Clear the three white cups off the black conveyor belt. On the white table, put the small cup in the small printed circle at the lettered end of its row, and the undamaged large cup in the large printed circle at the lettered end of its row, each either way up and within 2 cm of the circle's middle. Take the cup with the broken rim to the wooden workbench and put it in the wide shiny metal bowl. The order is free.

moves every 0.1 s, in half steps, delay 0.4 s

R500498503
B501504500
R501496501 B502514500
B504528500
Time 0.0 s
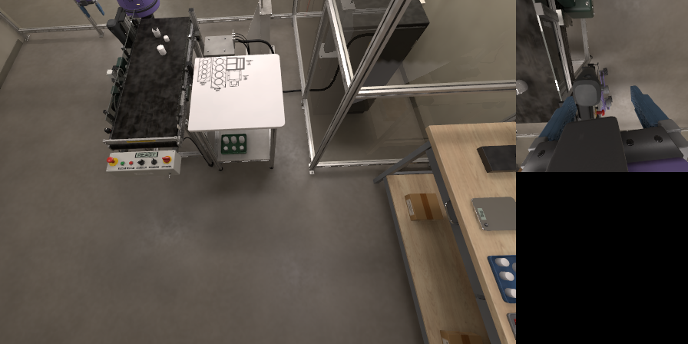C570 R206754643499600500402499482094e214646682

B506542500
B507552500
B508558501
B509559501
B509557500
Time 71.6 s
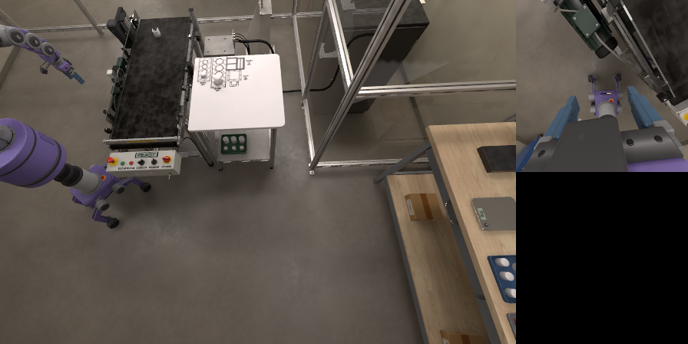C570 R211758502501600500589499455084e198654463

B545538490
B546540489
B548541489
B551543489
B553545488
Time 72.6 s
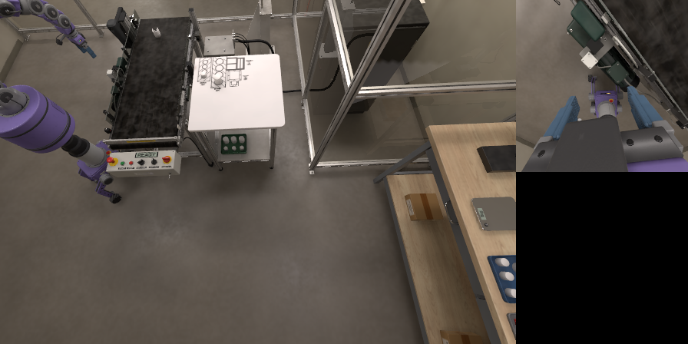C570 R217758560501600500585499448084e200654523

B555547487
B555547487
B554546488
B553545488
B552544488
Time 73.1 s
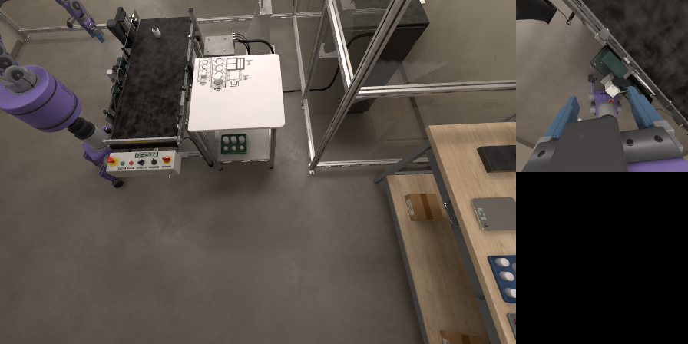C570 R222758596501600500583499444084e204654560

B550542488
B548541489
B545539490
B543537490
B540534491
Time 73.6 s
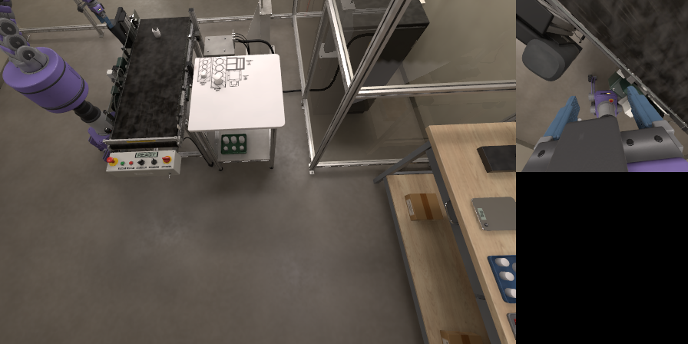C570 R230758633502600500580499440084e210654594

B537532492
B534529492
B531526493
B527523494
B523520494
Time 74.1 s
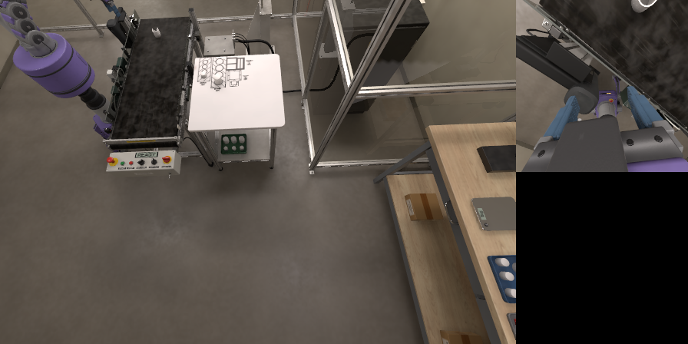C570 R236758658502600500578499437084e215654622

B519516495
B515513497
B511510498
B507506498
hold
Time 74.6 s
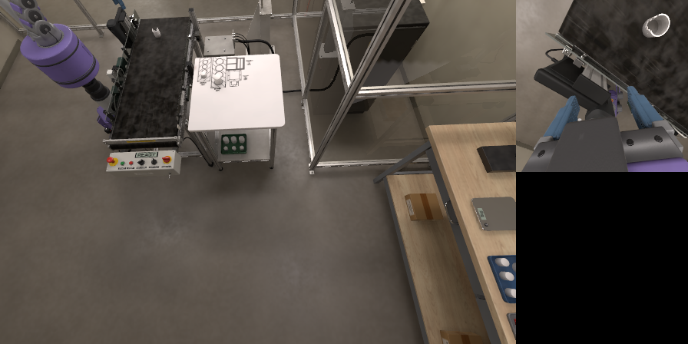C570 R241758676502600500576499435084e219653638

hold
hold
hold
hold
hold
